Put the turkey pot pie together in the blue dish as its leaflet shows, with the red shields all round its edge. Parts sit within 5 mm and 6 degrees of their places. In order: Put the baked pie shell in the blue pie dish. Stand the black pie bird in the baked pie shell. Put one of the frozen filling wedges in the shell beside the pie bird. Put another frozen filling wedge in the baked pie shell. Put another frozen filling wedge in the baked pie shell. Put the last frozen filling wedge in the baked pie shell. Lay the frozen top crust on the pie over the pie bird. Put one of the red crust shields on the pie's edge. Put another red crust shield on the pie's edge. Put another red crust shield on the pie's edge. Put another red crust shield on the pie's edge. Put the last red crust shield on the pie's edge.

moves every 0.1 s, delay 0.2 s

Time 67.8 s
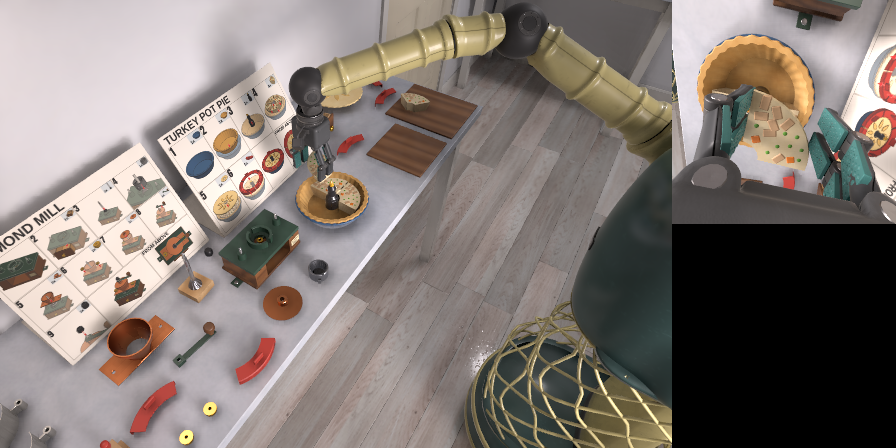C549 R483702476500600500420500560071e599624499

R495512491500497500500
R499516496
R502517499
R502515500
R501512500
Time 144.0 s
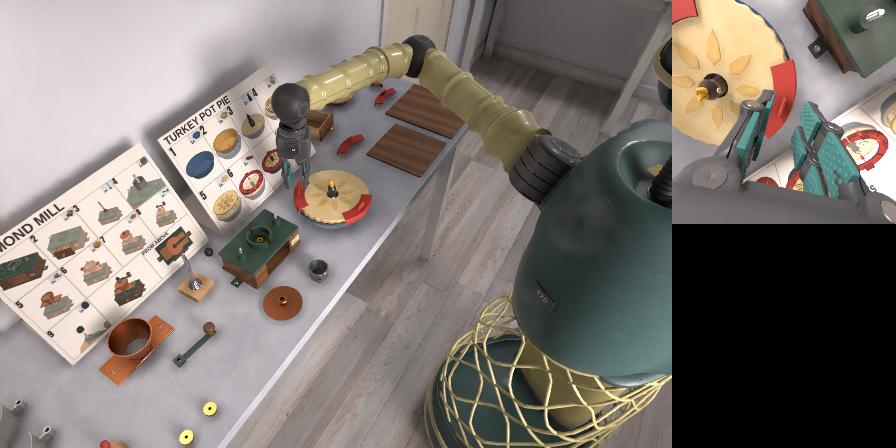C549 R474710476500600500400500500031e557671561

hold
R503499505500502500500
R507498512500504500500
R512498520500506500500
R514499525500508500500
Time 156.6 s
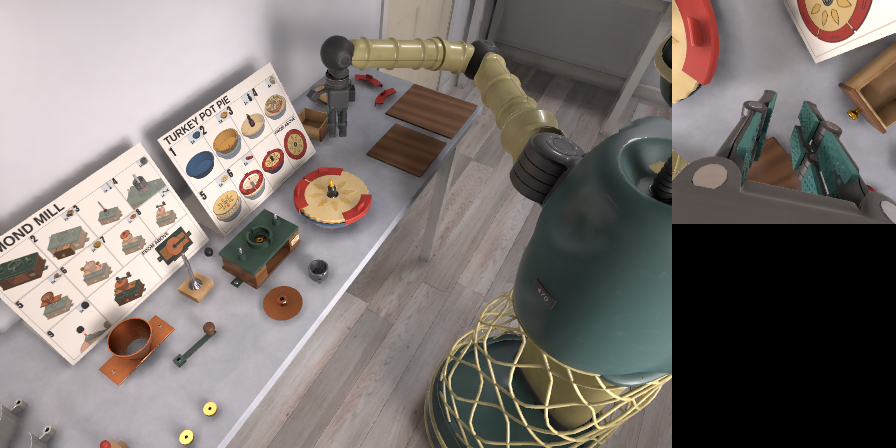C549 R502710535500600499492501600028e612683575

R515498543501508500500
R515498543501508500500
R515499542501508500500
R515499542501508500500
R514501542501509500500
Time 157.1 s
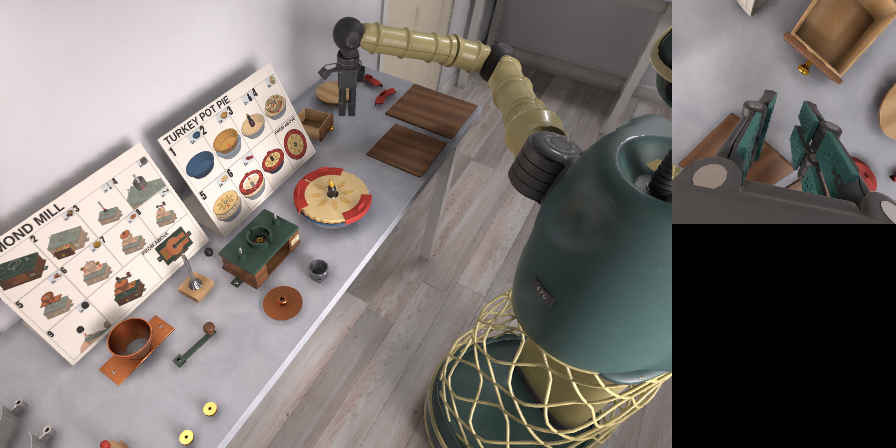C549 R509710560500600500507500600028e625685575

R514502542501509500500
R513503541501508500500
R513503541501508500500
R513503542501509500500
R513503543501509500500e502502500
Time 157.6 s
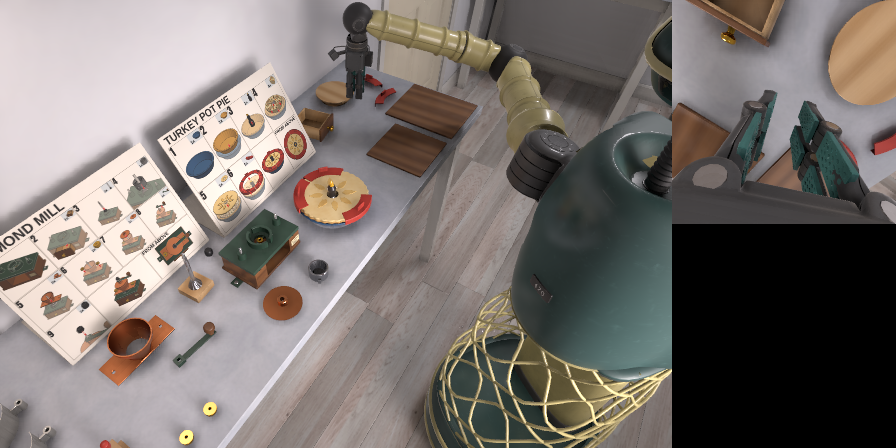C549 R516711585500600499523501597028e633685574

R513503543501508500500
R513503543501508500500
R513502542501509500500
R513503541501509500500
R512504540501508501500e487501501
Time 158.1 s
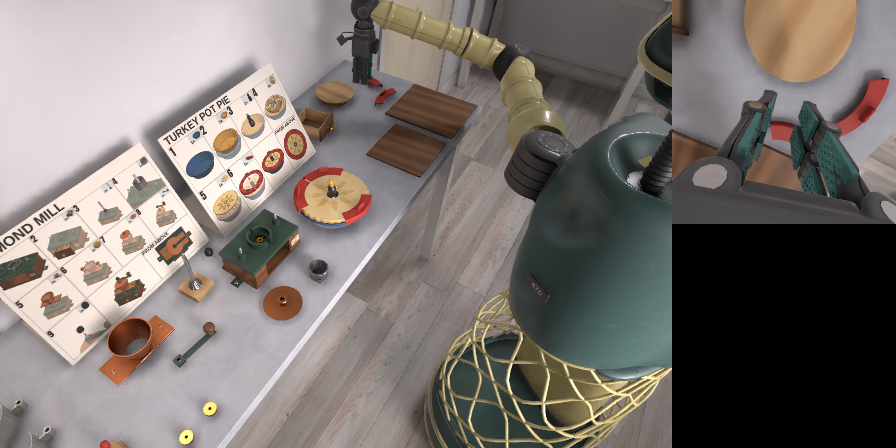C549 R522714610500600499539501592028e636684574

R511504539501507501500
R510504534501506500500e485486503
R509503528502506500500
R507499519502505500500
R504498511501503500500
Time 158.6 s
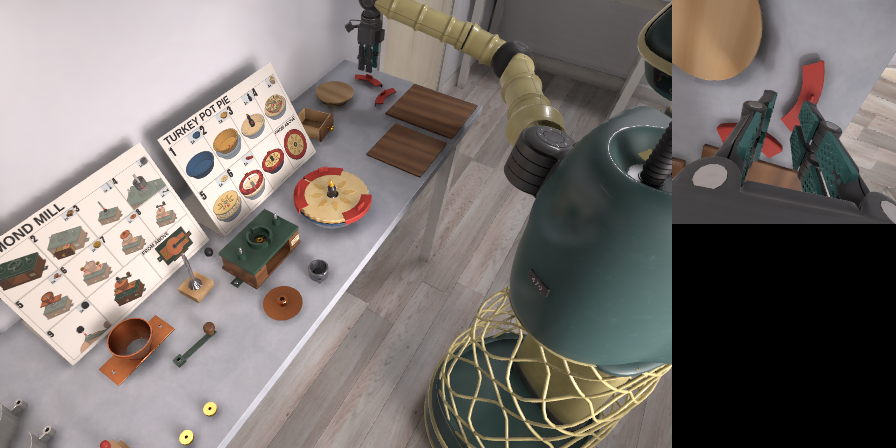C549 R528717633500600499551501586028e636680574

R502499503
hold
hold
R500499496
hold
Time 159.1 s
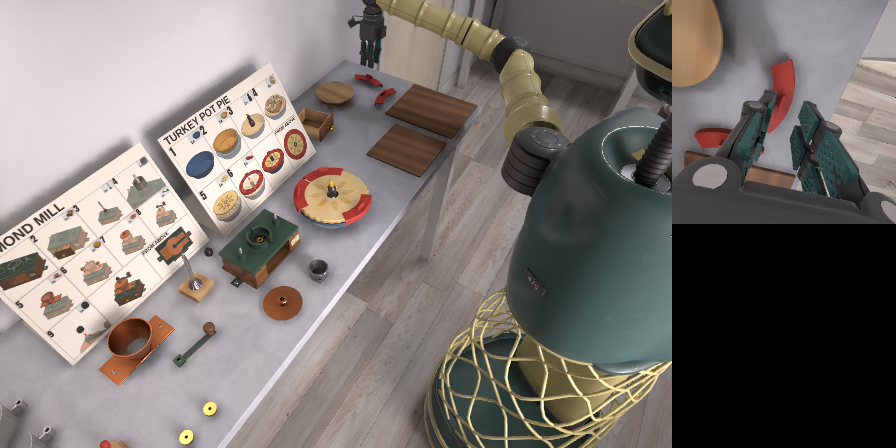C549 R530717638500600500555500584028e637679574

hold
R499501497
R498501496
hold
R498501497
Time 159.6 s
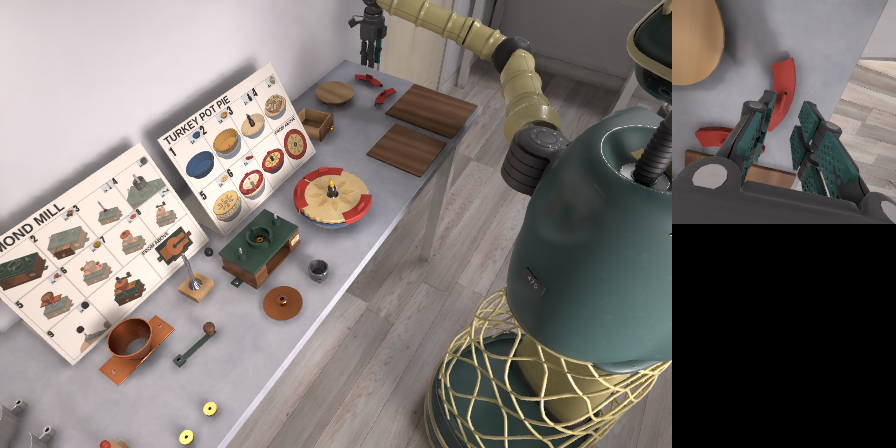C549 R530717638500600501555499584028e637679574

hold
hold
R499507498499500500503
R499514498499500500496
R499518499
R499519499500500501497
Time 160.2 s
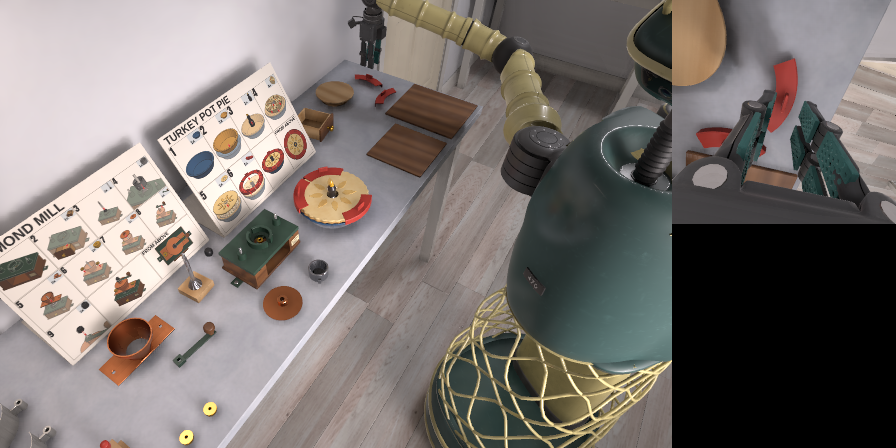C549 R530719637500600500555500584030e637679574

R499521498
R500520498499500500500
R500517498e472511504
R499513498
R499507498
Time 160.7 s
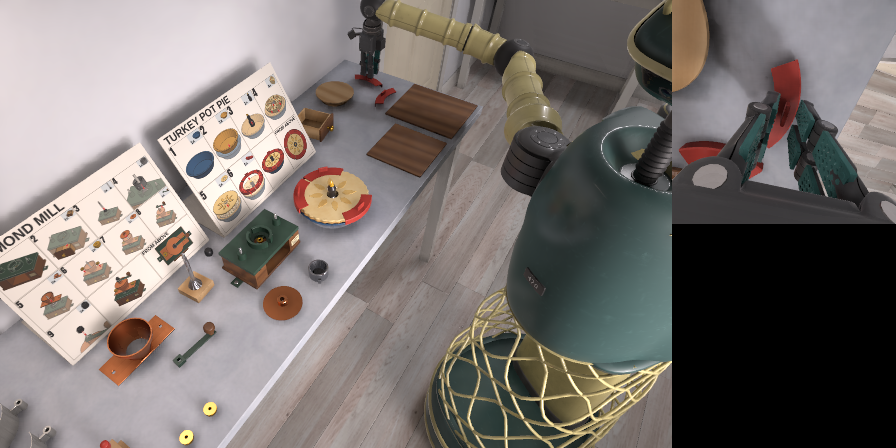C549 R530729637500600500555500584022e639681573

R499502497500500500503
hold
R500501498499500500475
R500501498
hold
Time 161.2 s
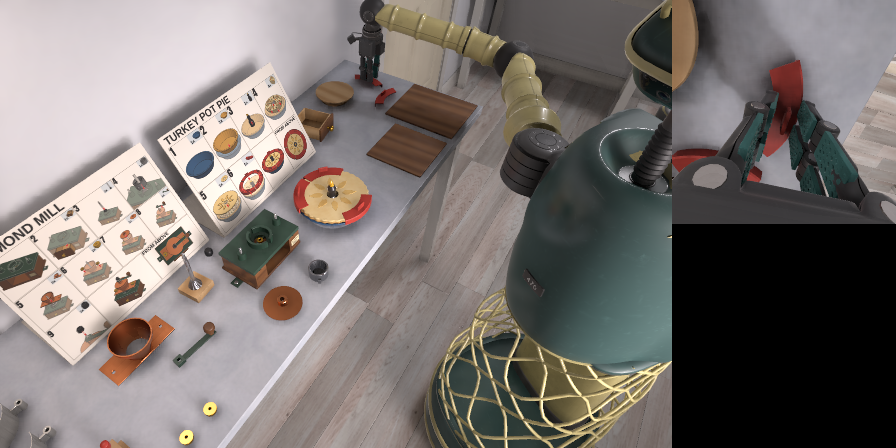C549 R530731637500600500555499584024e639682573

hold
hold
R499501498
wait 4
R499502498
hold
hold
R499496498
R499489498
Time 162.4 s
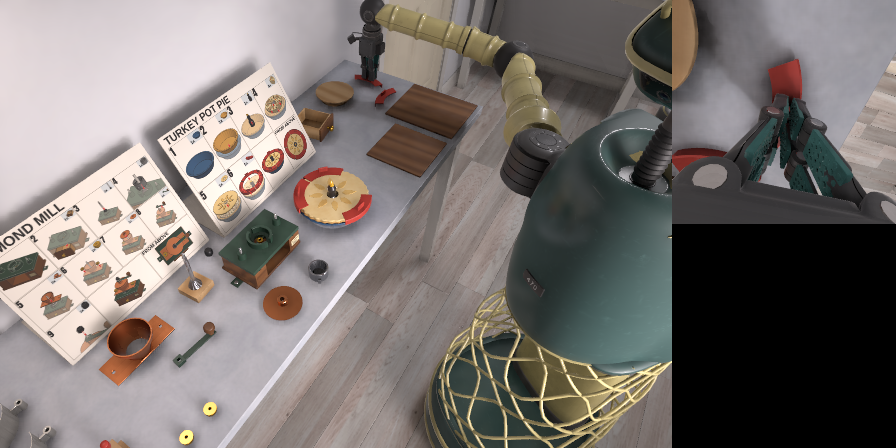C549 R530731637500600500555500584004e639682573

R499483497
R499479496
R500477494
R500477492
R499480489e473503504
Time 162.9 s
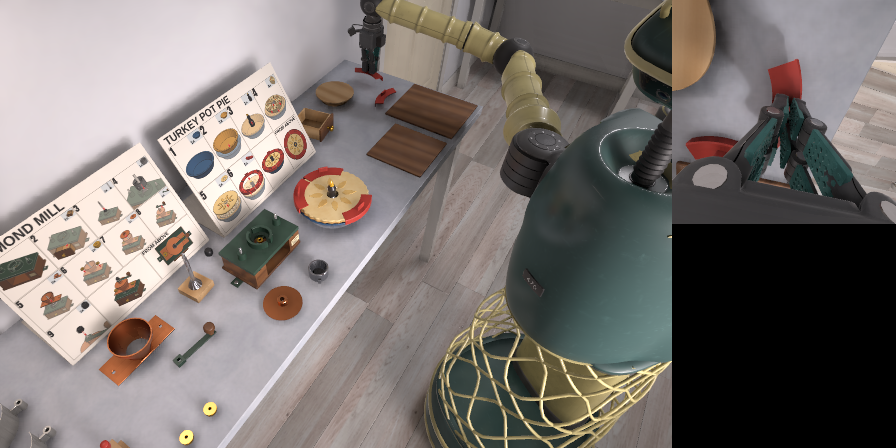C549 R530721637500600500555500583004e638679574

R498484486
R497488480500501500500e481492503
R496492473500503500500e486486502
R497496463499503500500
R496500456498503500500
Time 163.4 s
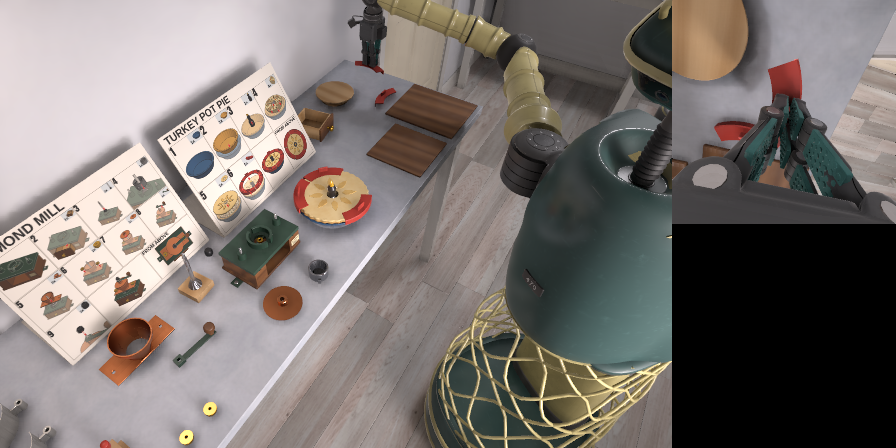C549 R529713628500600501557499582004e641674573

R495500453499504500500
R494499453499504500500
R494499453498503501500e487510503
R494500454498503500500
R494501455498504500500
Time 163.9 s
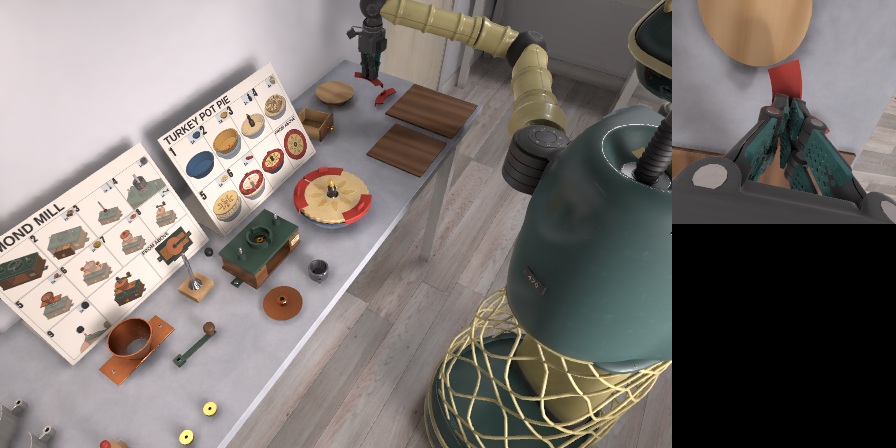C549 R527712603500600501562499578004e646675572

R494500454498504500500
R494501454499503500500e486507503
R494501455499503500500
R494502456498504500500
R494502456498504499500
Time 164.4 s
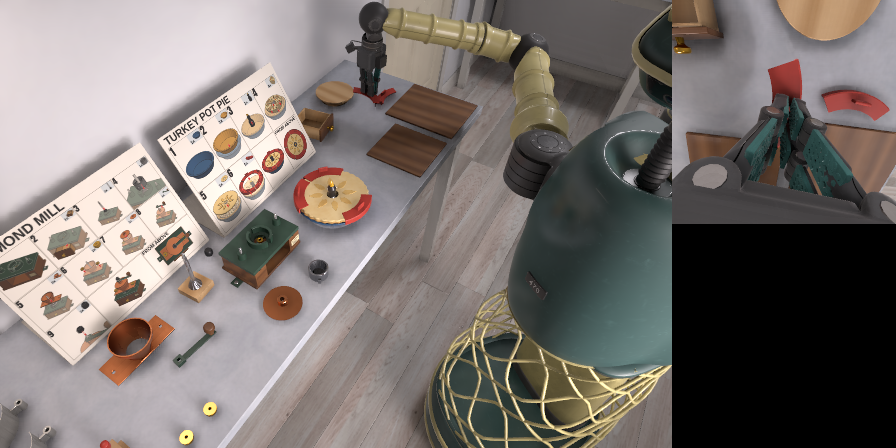C549 R526711578500600501567499574004e646676572

R494503456499503499500
R493503456499503500500e485505503
R493502457498504500500
R494502458498504500500
R494503458499504500500
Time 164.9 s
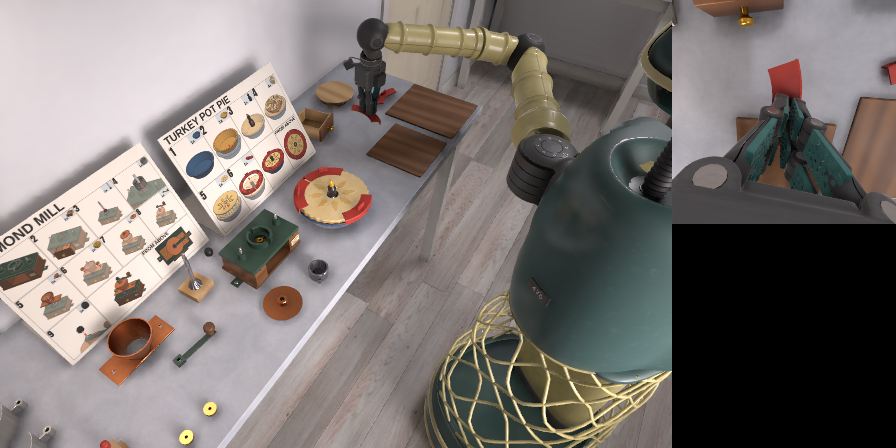C549 R523711552500600501572500569004e640677573

R494503458499504500500
R494503459499503500500
R494503459499503500500
R495502457499504500500
R496498454499504500500
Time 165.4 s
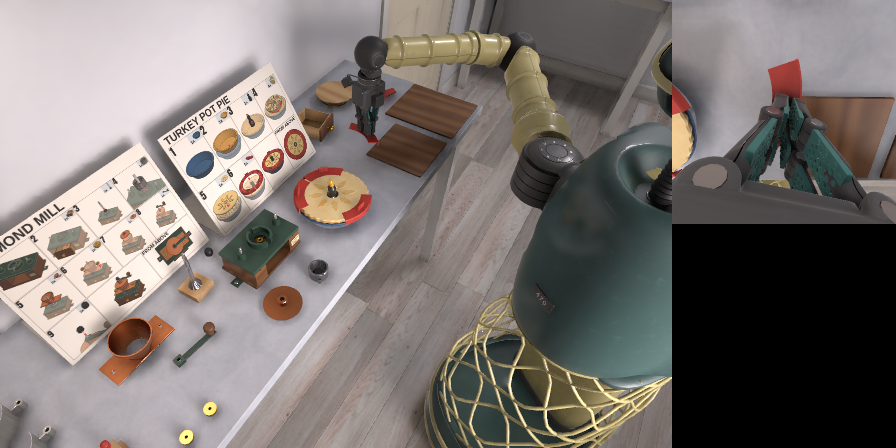C549 R521712528500600501577500564004e630676575

R497497456499503500500
R497498459500503500500
R497498464
R497499469500502500500
R497501474
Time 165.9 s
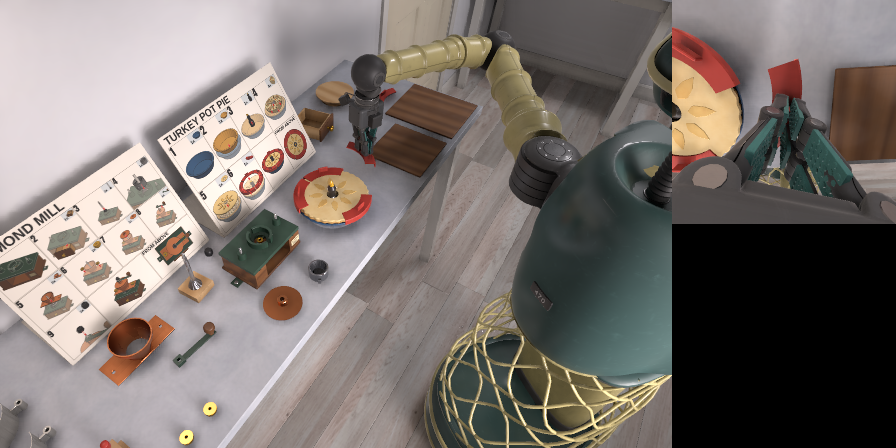C549 R519711506500600501581500559004e615675575

R496502476
R495503479
R495503481
R497502482
R498501486
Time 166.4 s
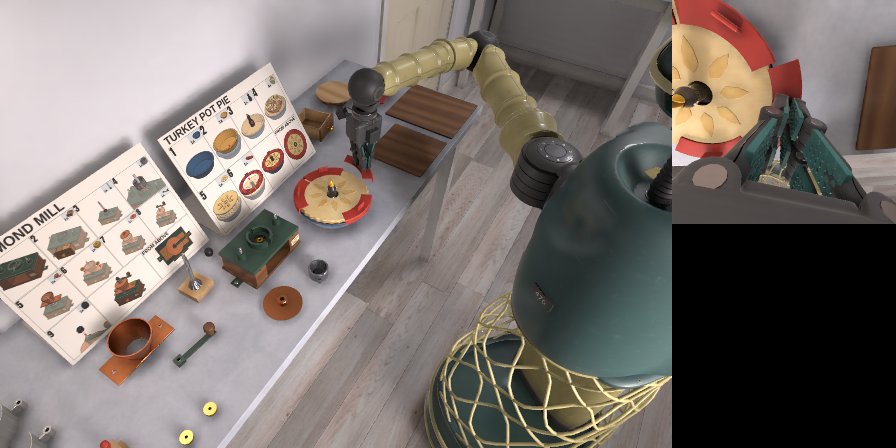C549 R516713494500600500581500558004e603675575

R499500492
R500500497499500500500
hold
R501499500
hold
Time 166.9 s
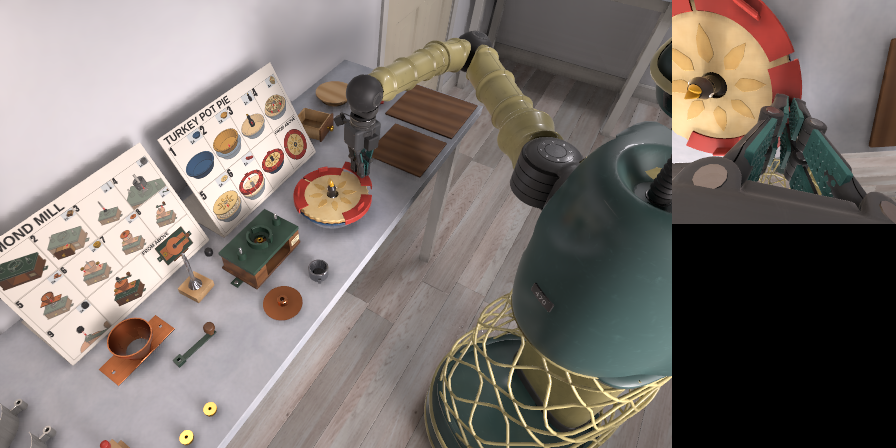C549 R516713490500600499581501558004e600675574

hold
R500499500
R501498501
hold
hold
hold
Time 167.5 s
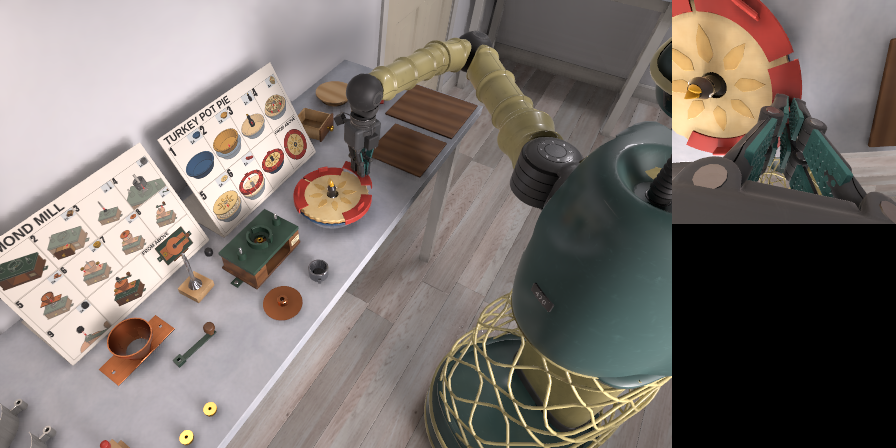C549 R516713490500600499581501558004e601675574

R499505499
R499509499
R500510499501500500500
R500510499
R500509499
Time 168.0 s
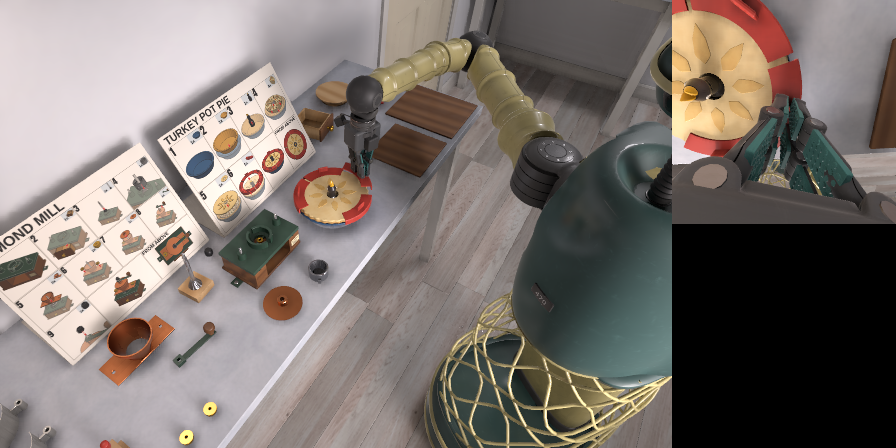C549 R516715490500600500581500558004e601675574

R500509499
R501508500
R501505500
R500502499
hold
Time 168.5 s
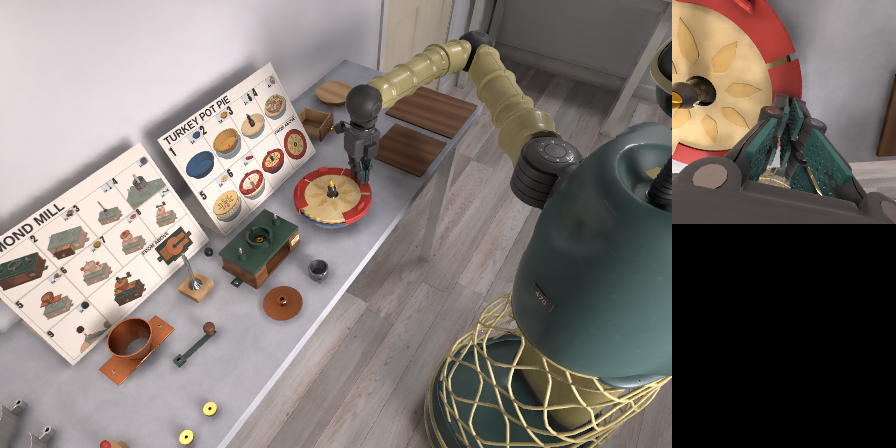C549 R516720490500600500581500558004e601675574

hold
hold
R500500500500500500516
hold
hold
hold
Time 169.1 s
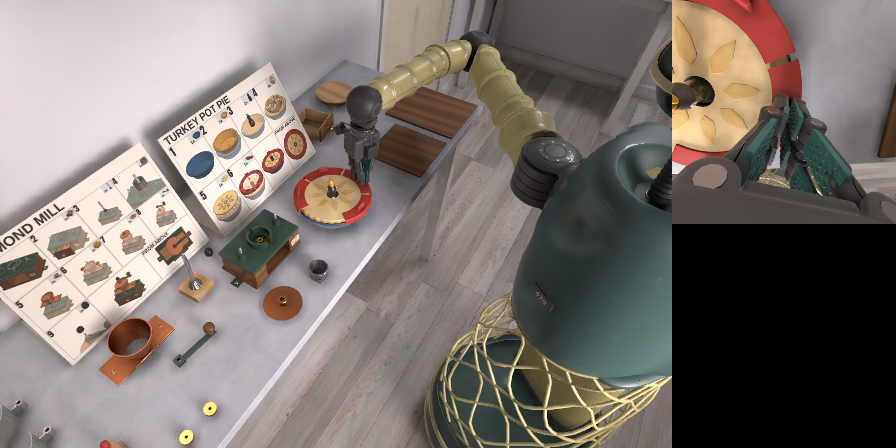C549 R516721490500600500581500558015e601675574

R501498499
R501493499
R500488500500500500504
R500484500
R500482499
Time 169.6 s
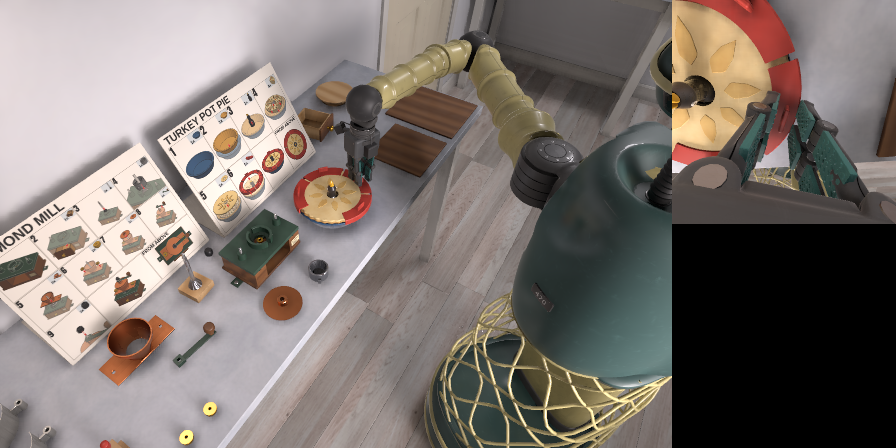C549 R516719490500600500581500558022e601675574

R500481499
R500485499
hold
R500499500500500500505
R501500500
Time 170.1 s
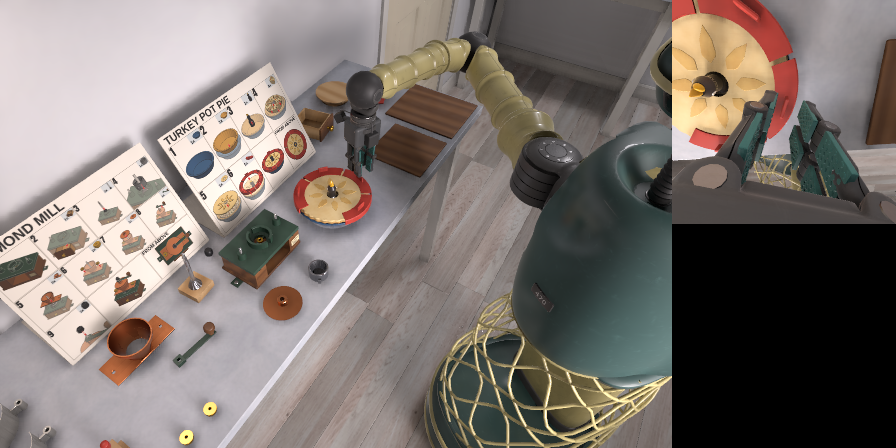C549 R516710490500600500581500558026e599676574

hold
R500499499501500500497
hold
R500500500500500500500
hold
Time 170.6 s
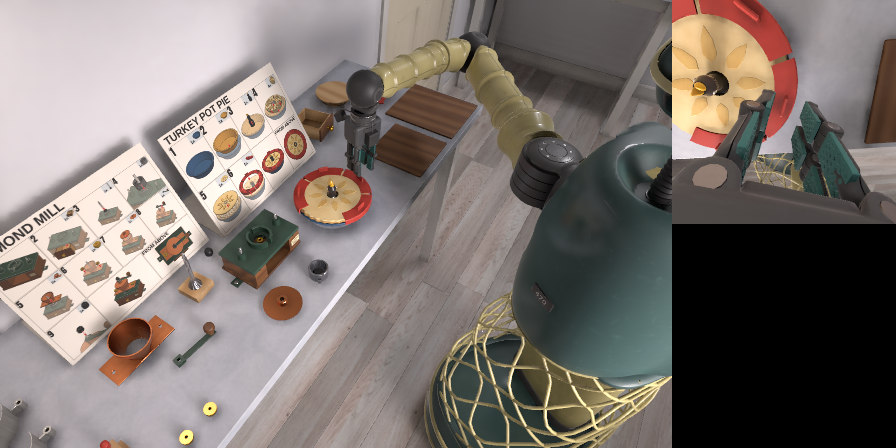C549 R516710490500600500581500558028e599676574

hold
R502499506500502500500
R503499514500504500500
R505499522500507500500
R507499529500509500500
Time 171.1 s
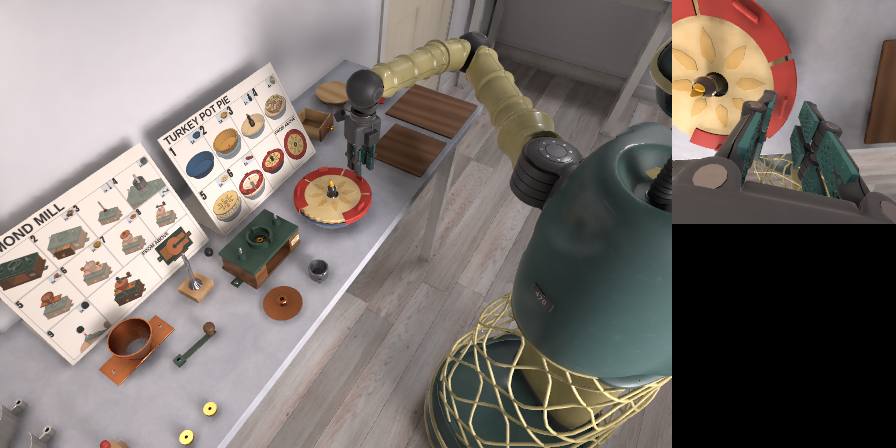C549 R516710492500600500582500557028e603676575

R508499536500511500500e537498502
R510498542500513500500
R510498545501514500500
R510499545501514500500
R510499545500513500500
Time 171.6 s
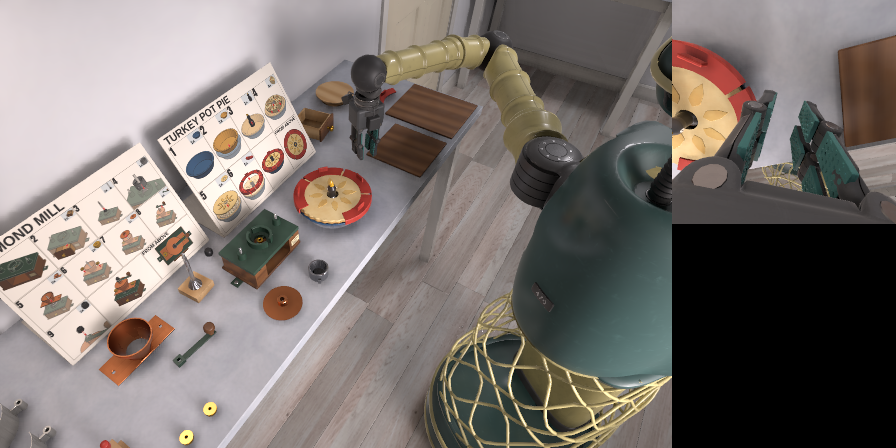C549 R520710512500600499592500539028e622676575

R511499545500513500500
R511499546501514500500
R510500546501514500500
R509501545501514500500
R510501545501514500500
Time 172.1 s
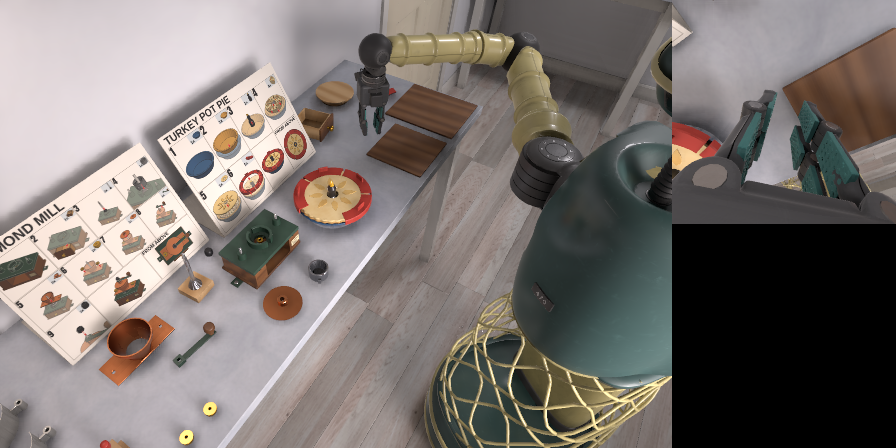C549 R526710537500600499599500514028e639676573

R510502544501513500500
R510503545501513500500
R510504545501514500500e515501496
R511505545501514500500
R511505545501513500500
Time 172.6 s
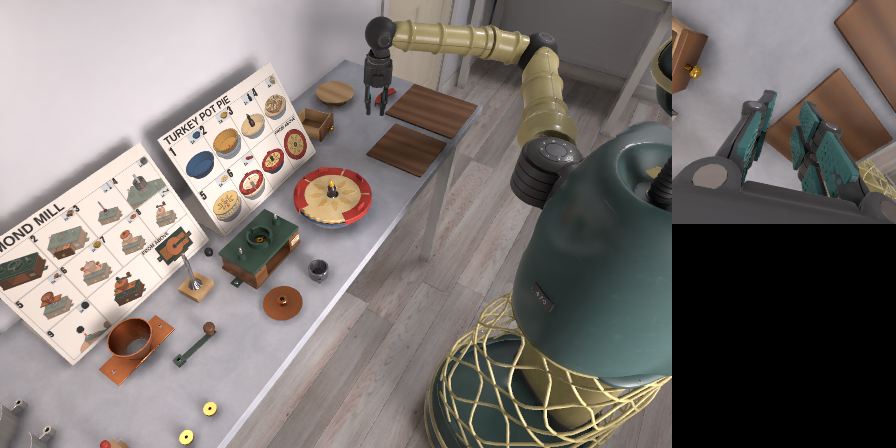C549 R531711562500600499599500488028e650675571

R510505545501513500500
R510506544501513500500e506501499
R510504544501513500500
R510505543501513500500
R510506540501513500500e500502500
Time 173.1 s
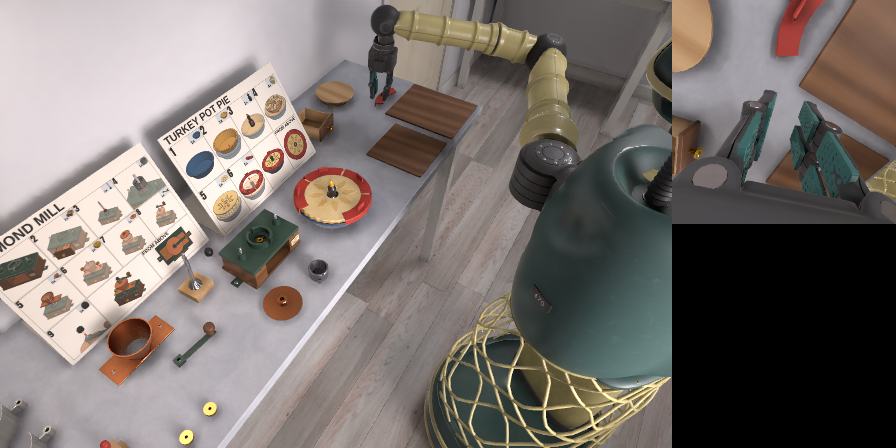C549 R536714588500600499593499463028e654675570

R508503534501511500500
R507501527501509500500
R505500518501507500500
R504499511502505500500
R503498503
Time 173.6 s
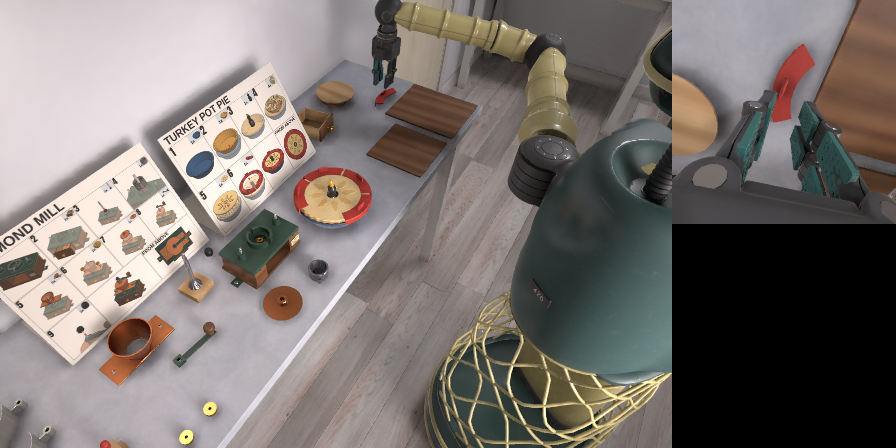C549 R540718609501600499583499444028e655674570

hold
R502496495
hold
hold
hold
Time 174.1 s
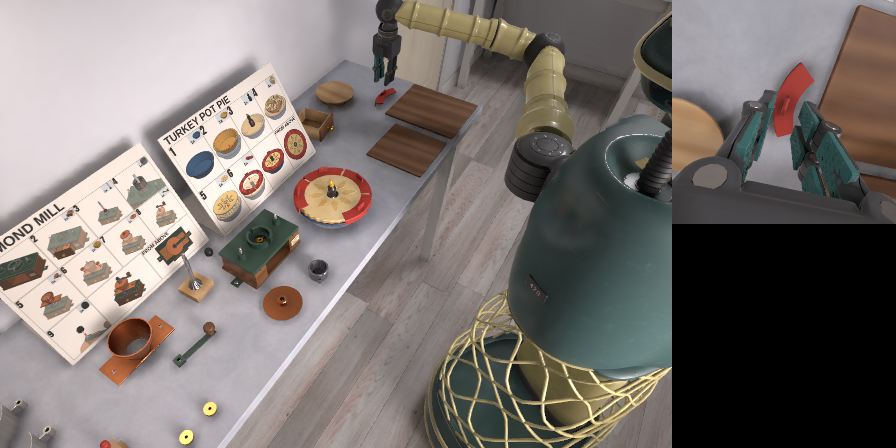C549 R541718612501600500581500442028e656674569

R500499497
R500499496
hold
hold
hold
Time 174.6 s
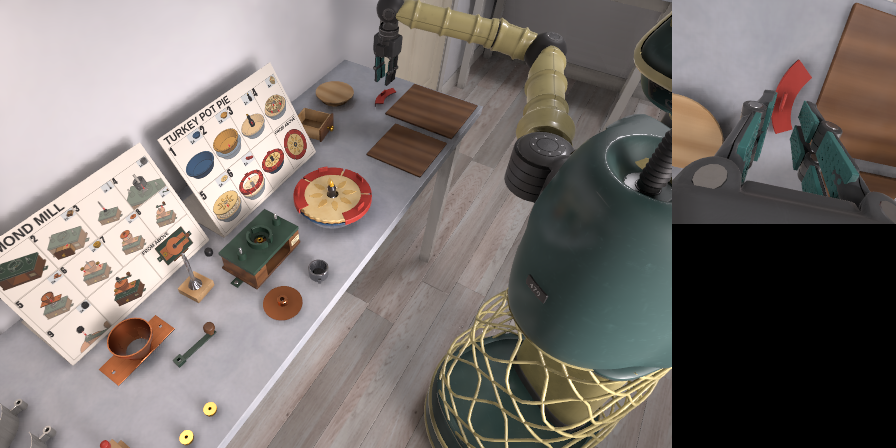C549 R541717610500600500581500442028e657673569

R499508500499500501503
R499515501499500501496e489512504
R500519502
R499521501500500500495
R499521501
